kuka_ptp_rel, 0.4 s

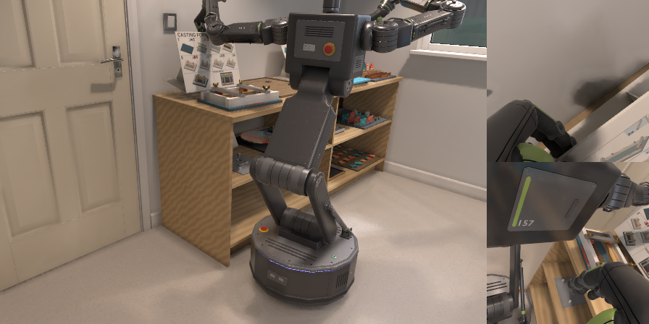R joints 108 36 -83 102 145 -92 -55, 312 -81 1159, -11 -10 -99, -67 74 0, 96, tips 16 -12 123, 21 104 125, 4 106 126, -13 107 122, -28 103 103. L joints -64 74 111 75 51 -115 31, 145 739 1129, -6 -29 -96, -12 -95 29, 0, tips 15 -41 124, 23 -53 125, 6 -53 125, -9 -40 61, -20 -38 54. Torso joints 427. Base. Camera -1488 -634 1254, 77 52 -37, 57 -82 3

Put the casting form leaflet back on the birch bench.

L: PTP_REL {A1 0.41, A2 -0.63, A3 -1.91, A4 0.10, A5 0.75, A6 1.44, A7 0.55}
L: GRIP(0.1)
